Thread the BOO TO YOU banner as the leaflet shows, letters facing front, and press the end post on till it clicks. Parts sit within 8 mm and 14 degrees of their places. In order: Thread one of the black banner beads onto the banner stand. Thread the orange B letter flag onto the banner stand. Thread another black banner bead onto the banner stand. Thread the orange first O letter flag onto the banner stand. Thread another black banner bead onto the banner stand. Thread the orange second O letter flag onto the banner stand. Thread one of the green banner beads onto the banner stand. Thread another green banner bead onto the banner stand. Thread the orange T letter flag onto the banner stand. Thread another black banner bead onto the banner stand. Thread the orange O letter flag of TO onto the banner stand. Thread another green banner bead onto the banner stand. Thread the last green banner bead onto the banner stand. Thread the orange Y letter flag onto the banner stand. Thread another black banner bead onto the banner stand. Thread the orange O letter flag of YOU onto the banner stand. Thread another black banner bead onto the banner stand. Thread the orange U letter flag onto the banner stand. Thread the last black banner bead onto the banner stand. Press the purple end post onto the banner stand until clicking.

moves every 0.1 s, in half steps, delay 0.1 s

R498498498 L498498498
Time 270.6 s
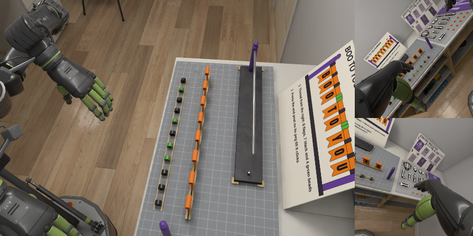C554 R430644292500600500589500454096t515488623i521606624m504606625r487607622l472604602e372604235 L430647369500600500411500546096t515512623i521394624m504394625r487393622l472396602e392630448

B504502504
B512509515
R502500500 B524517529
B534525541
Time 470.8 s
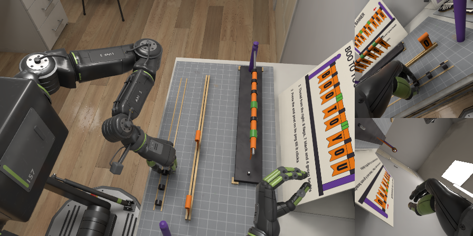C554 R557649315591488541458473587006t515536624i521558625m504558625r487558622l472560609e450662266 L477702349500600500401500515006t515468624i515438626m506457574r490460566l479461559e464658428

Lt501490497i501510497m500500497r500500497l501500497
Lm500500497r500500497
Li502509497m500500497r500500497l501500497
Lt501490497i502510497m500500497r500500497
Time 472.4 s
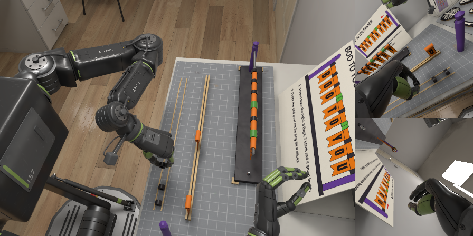C554 R557649315591488541458473587006t515536624i521558625m504558625r487558622l472560609e450662266 L477688348500600500401500515005t515467624i516439625m507455563r490458556l479459551e466651427

L540440494e504460494
L564458492
L578476491
L582490489
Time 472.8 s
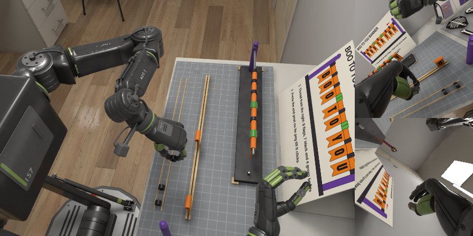C554 R557649315591488541458473587006t515536624i521558625m504558625r487558622l472560609e450660267 L488677347500600500401500515005t515467624i516439625m507455563r490458556l479459551e467644426

L585494487
L582494489
L580494491
L582494493
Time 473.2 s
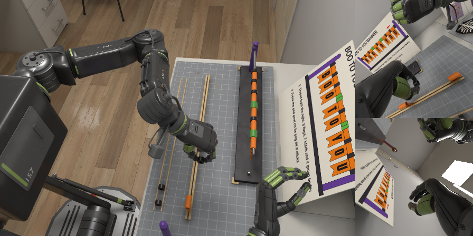C554 R557649315591488541458473587006t515536624i521558625m504558625r487558622l472560609e450661267 L507675344499600500401499515005t515467624i516439625m507455563r490458556l479459551e469644423

L582496491e511492470
L580496491
L572496491
L564496492
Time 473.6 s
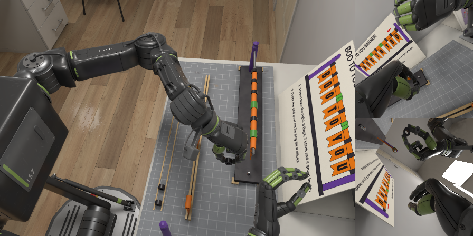C554 R557650315591489541458473587006t515536624i521558625m504558625r487558622l472560609e450662266 L525675342499600500401499515005t515467624i516439625m507455563r490458556l479459551e471642417

L554500494
L546500500
L534498505
L520498513
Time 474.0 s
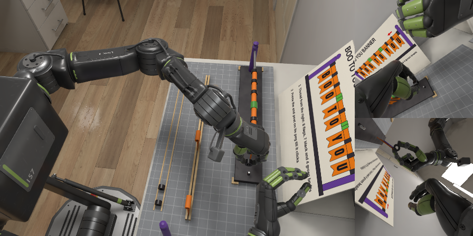C554 R557649315591488541458473587006t515536624i521558625m504558625r487558622l472560609e450662266 L537675342499600500401499515005t515467624i516439625m507455563r490458556l479459551e472642410

L507498516
L501498514
L498498506
L498498502
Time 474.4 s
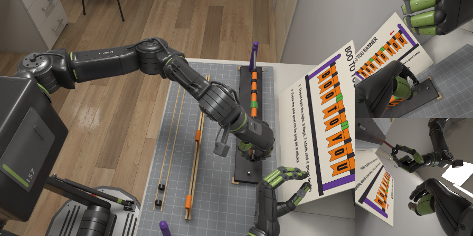C554 R557649315591488541458473587006t515536624i521558625m504558625r487558622l472560609e450662266 L539675344500600500401500515005t515467624i516439625m507455563r490458556l479459551e472642411

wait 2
L498500502
hold
L498500504
L500498506
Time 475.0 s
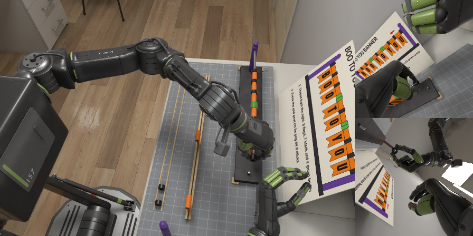C554 R557649315591488541458473587006t515536624i521558625m504558625r487558622l472560609e450662266 L540675345500600500401500515005t515467624i516439625m507455563r490458556l479459551e472642411

L500498508
L500498508
L498498506
L498498506
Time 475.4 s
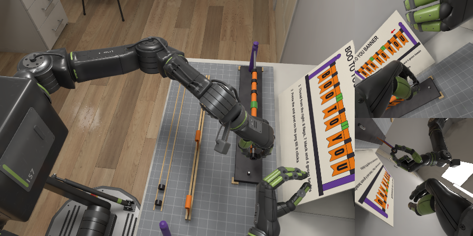C554 R557649315591488541458473587006t515536624i521558625m504558625r487558622l472560609e450662266 L540675346500600500401500515005t515467624i516439625m507455563r490458556l479459551e472642412

L498498506
L500498508
L500498510
L499498514
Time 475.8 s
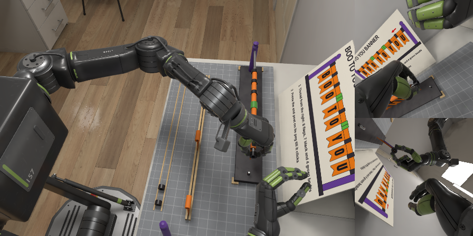C554 R557649315591488541458473587006t515536624i521558625m504558625r487558622l472560609e450662266 L540675348500600500401500515005t515467624i516439625m507455563r490458556l479459551e472642413

L499498520
L501498522
L499498518e498492512
L498498512t501493498r500499499l500499500
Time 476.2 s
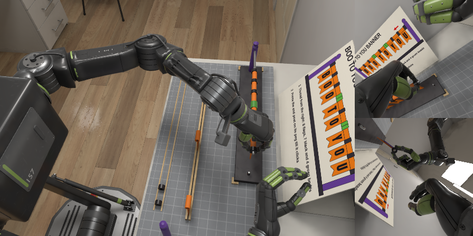C554 R557649315591488541458473587006t515536624i521558625m504558625r487558622l472560609e450662266 L541676352500600500401500515001t515465623i516442624m507455563r490458556l479459551e471643416

L498496510
L500496508
L500498506i501507498
L498498502
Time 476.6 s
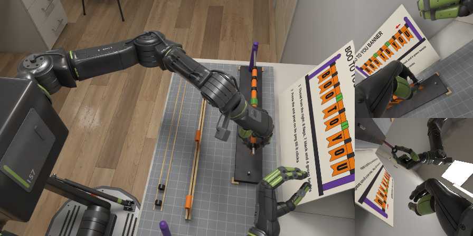C554 R557649315591488541458473587006t515536624i521558625m504558625r487558622l472560609e450662266 L541675354500600500401500515001t516464623i516442624m507455563r490457555l478458551e470642418

hold
hold
hold
hold
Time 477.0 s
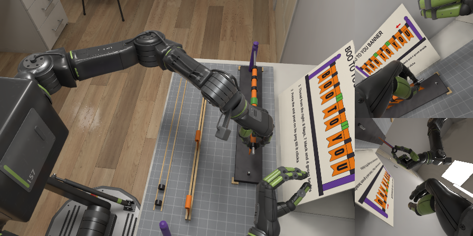C554 R557649315591488541458473587006t515536624i521558625m504558625r487558622l472560609e450662266 L541675354500600500401500515001t516465623i516442624m507455563r490457555l479458551e470642419

hold
hold
hold
Li501506498
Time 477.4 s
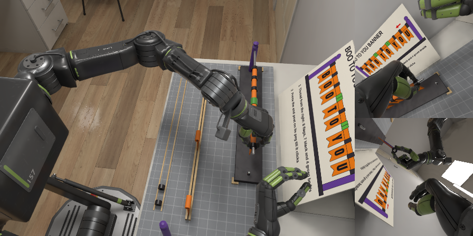C554 R557649315591488541458473587006t515536624i521558625m504558625r487558622l472560609e450662266 L541675354500600500401500515001t516465623i516442624m507455563r490457555l479458551e470642419

Lt500497499i500503499
Lt500501500i500499500
Lt500503500i500497500
Lt500505500i500495500
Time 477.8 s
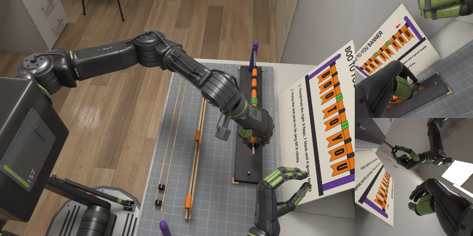C554 R557649315591488541458473587006t515536624i521558625m504558625r487558622l472560609e450662266 L541675354500600500401500515002t516465623i516441624m507455563r490457555l479458551e470642419

hold
Lt500504501i500496501m500501504r500501503l500501503
Lt500503501i500497501m500502507r500501505l500502505
Lt499503501i499497501m500501508r500501506l500503506
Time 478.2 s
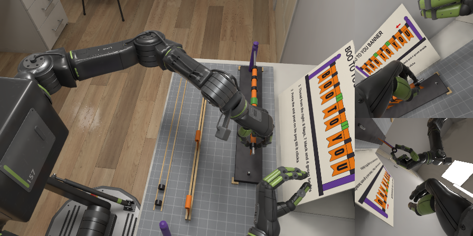C554 R557649315591488541458473587006t515536624i521558625m504558625r487558622l472560609e450662266 L541675354500600500401500515009t515470623i516436624m507456564r490457556l479458552e470642419

L498494500t500502500i499498500r500501505l500502505
L498488498t500502500m499499504r500501505
L496478498i500499500m499500502r500501504l500500502
L496472498m500500502
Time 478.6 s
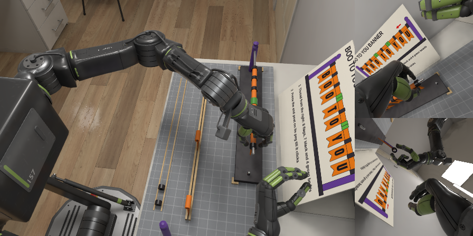C554 R557649315591488541458473587006t515536624i521558625m504558625r487558622l472560609e450662266 L541675354500600500401500515014t515473624i515433625m507457572r490459563l479461559e470641418

L492464496m500500502r500501501
L486462491
L471474479
L455492466
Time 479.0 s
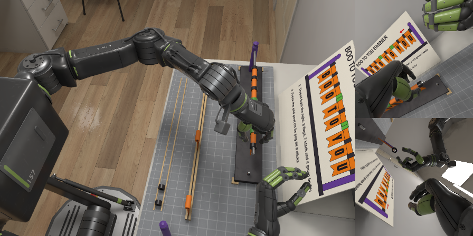C554 R557649315591488541458473587006t515536624i521558625m504558625r487558622l472560609e450662266 L540668354500600500401500515015t515474624i515432625m506457574r490460566l479461560e470638418

L442502456
L434506451
L430508447
L432508447
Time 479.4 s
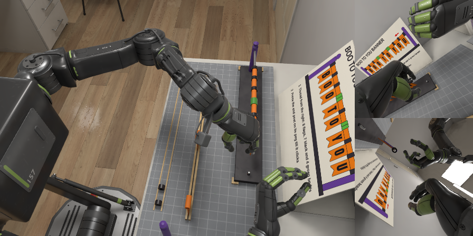C554 R557649315591488541458473587006t515536624i521558625m504558625r487558622l472560609e450662266 L528668345501600500401501515015t515474624i515432625m506457574r490460566l479461560e471639416

L432508447
L430508445e507498468
L430508445
L432508447
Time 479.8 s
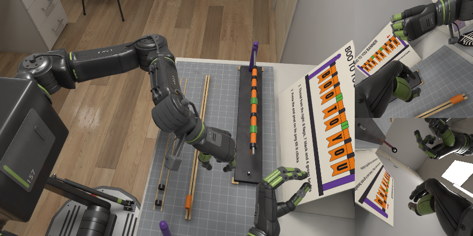C554 R557649315591488541458473587006t515536624i521558625m504558625r487558622l472560609e450662266 L513670333500600500401500515015t515474624i515432625m506457574r490460566l479461560e472639411

L434516451
L440522456
L453534468
L471546479
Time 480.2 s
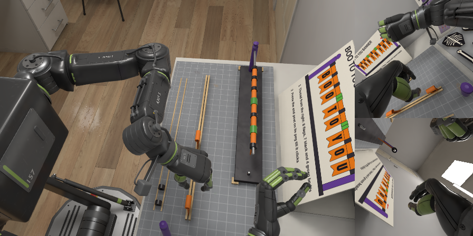C554 R557649315591488541458473587006t515536624i521558625m504558625r487558622l472560609e450662266 L499674322501600500401501515015t515474624i515432625m506457574r490460566l479461560e473641402

L484548489
L492544498
L496534502e498514504
L498526502
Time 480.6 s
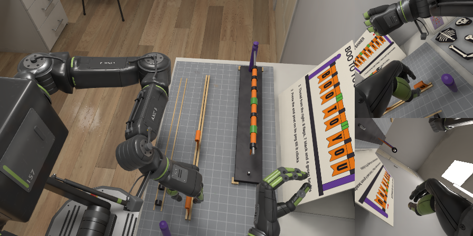C554 R557650315591488541458473587006t515536624i521558625m504558625r487558622l472560609e450662266 L495684319500600500401500515015t515474624i515432625m506457574r490460566l479461560e473647399

L498518502
L500510502
L500502500
hold
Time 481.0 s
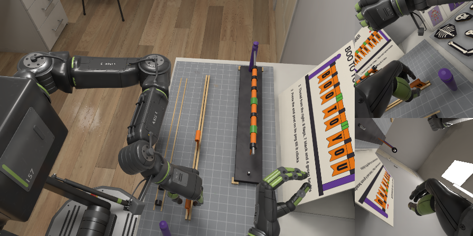C554 R557650315591488541458473587006t515536624i521558625m504558625r487558622l472560609e450661266 L495689319500600500401500515015t515474624i515432625m506457574r490460566l479461560e473649400

hold
hold
Lt500496500i500505500
hold
Lt500496500i500505500
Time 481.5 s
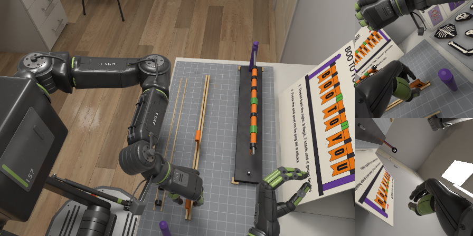C554 R557649315591488541458473587006t515536624i521558625m504558625r487558622l472560609e450661266 L495689319500600500401500515012t515472624i515434625m506457574r490460566l479461560e473649400

Lt500497500i500505500
Lt500497500i500505500
Lt500497500i501505500
Lt500497500i501505500
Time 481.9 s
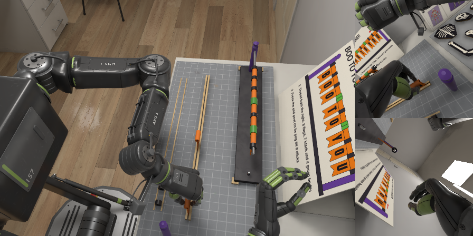C554 R557649315591488541458473587006t515536624i521558625m504558625r487558622l472560609e450661266 L495689319500600500401500515005t515468624i516440626m506457574r490460566l479461560e473649400

Lt499500500i500502499
Lt500496499i500506498m500500499r500500499l500500499
Lt501491497i501509496m500500497r500500497l500500497
Lt502488496i502510496l501500497
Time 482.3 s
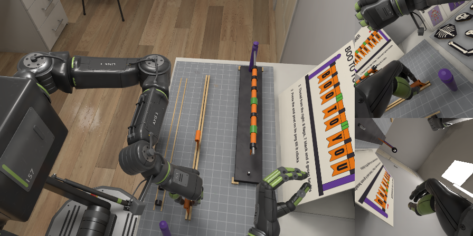C554 R557649315591488541458473587006t515536624i521558625m504558625r487558622l472560609e450661266 L495689319500600500401500515004t515468624i516443625m506457574r490460565l479461559e473649400

Lt501489497m500500497r500500497
Lt501489497i502510497m500500497r500500497l501499498
Lm500500497l500500498
Lm500500497r500500497l500500498
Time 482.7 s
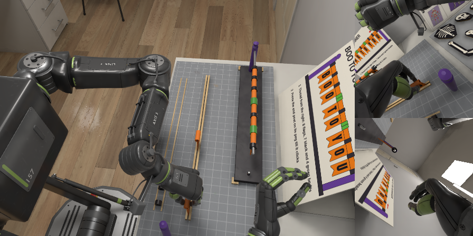C554 R557649315591488541458473587006t515536624i521558625m504558625r487558622l472560609e450661266 L495689319500600500401500515002t515467624i516443625m506456570r490460561l480460555e473649400

Lm500500497l500500498
L498496502m500500497r500499497l500499498
L498492500
L498486500m500500497l500499498
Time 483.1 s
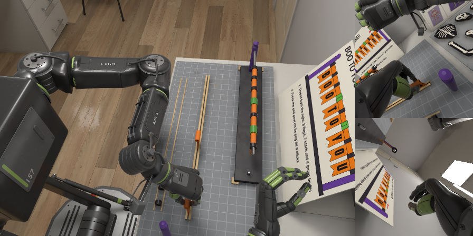C554 R557649315591488541458473587006t515536624i521558625m504558625r487558622l472560609e450661266 L495689319500600500401500515002t515467624i517443625m506456566r490459558l479460553e473649400

L496476502r499499499
L498468504
L500460504m500499499r500499499l500499499
L510458506
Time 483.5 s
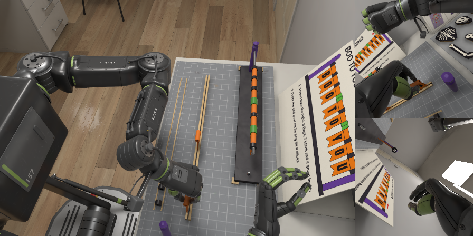C554 R557649315591488541458473587006t515536624i521558625m504558625r487558622l472560609e450661266 L495683320500600500401500515002t515467624i517443625m506456564r490459557l479459551e473646400

L531462515
L551474528t502490497r499499499
L567482537
L570490545e497490532
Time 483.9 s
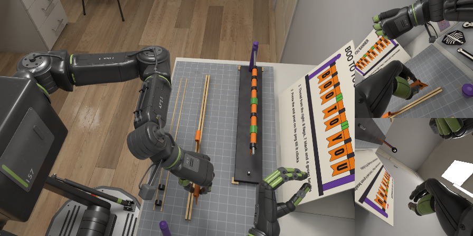C554 R557649315591488541458473587006t515536624i521558625m504558625r487558622l472560609e450661266 L504677324500600500401500515003t516467624i517443625m506455563r490458556l479458551e473643403

L568494553
L564494556
L564492558
L562498550
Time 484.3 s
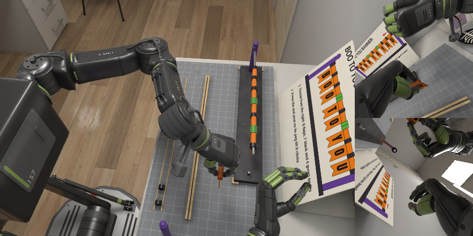C554 R557649315591488541458473587006t515536624i521558625m504558625r487558622l472560609e450662266 L519675335500600500401500515003t516467624i517443625m506455563r490457556l478458551e472642411

L561498532
L558498514
L550496500
L540496496e505494474
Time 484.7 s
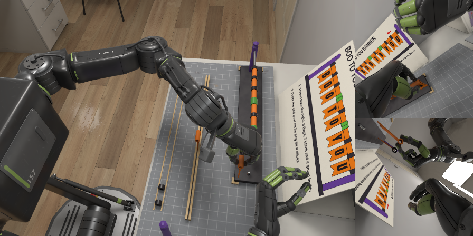C554 R557649315591489541458473587006t515536624i521558625m504558625r487558622l472560609e450662266 L533675341499600500401499515003t516467624i517443625m506455563r490457556l478458551e472642412

L528498499
L518500505
L506502508
L500496506
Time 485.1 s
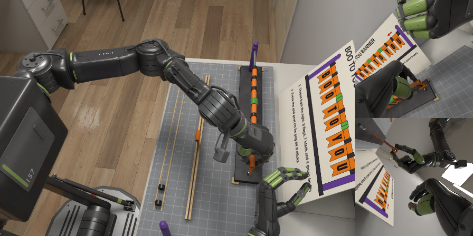C554 R557650315591488541458473587006t515536625i521558625m504558625r487558622l472560609e450661266 L539676341500600500401500515003t516467624i517443625m506455563r490457556l478458551e473641409

hold
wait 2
L498498500
L500498502
L500498506
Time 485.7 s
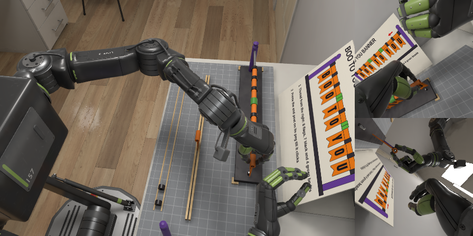C554 R557649315591488541458473587006t515536624i521558625m504558625r487558622l472560609e450661266 L539675342500600500401500515003t516467624i517443625m506455563r490457556l478458551e472641409

L498498508
L498498506
L498498506
L498498506
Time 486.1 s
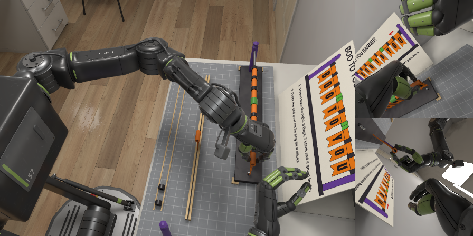C554 R557649315591488541458473587006t515536624i521558625m504558625r487558622l472560609e450661266 L540676343500600500401500515003t516467624i517443625m506455563r490457556l478458551e472641410

L500498506
L500498510
L499498516
L501496522
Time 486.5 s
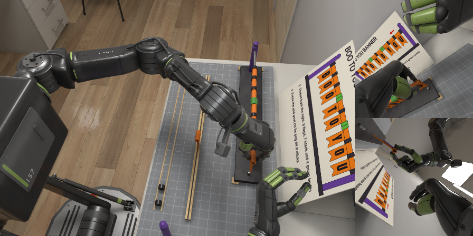C554 R557649315591488541458473587006t515536624i521558625m504558625r487558622l472560609e450661266 L540676345500600500401500515003t516467624i517443625m506455563r490457556l478458551e472642411

L501496524
L501498526
L503498528
L503496524t503489497
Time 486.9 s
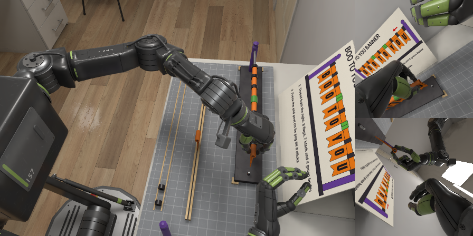C554 R557649315591488541458473587006t515536624i521558625m504558625r487558622l472560609e450661266 L541676350500600500401500515003t516467624i517443625m506455563r489457555l479458551e471642415

L501496518t500491497i501510496
L500496512l500500501
L498496510i501508497
L498496508t500491498
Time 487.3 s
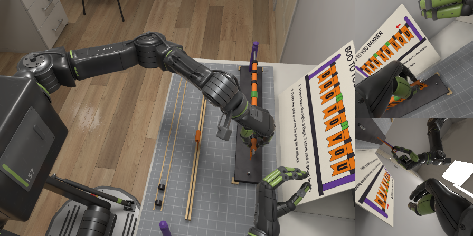C554 R557649315591488541458473587006t515536624i521558625m504558625r487558622l472560609e450661266 L542675355500600500401500515000t516465623i517446624m507455563r489457556l478458551e470642418

L500498506
L498498504e500494502
hold
hold
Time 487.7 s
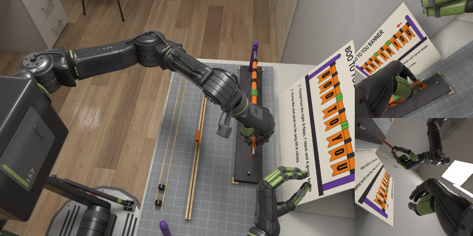C554 R557649315591488541458473587006t515536624i521558625m504558625r487558622l472560609e450662266 L542676356500600500401500515000t516464624i517446624m506455563r489457556l477458552e470642419

hold
hold
hold
L498498498
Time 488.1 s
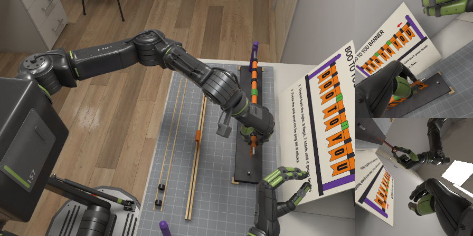C554 R557649315591488541458473587006t515536624i521558625m504558625r487558622l472560609e450662266 L542675356500600500401500515000t515464624i517446624m506455563r489457555l478458552e470642419

hold
hold
Lt501491497l501500499
hold
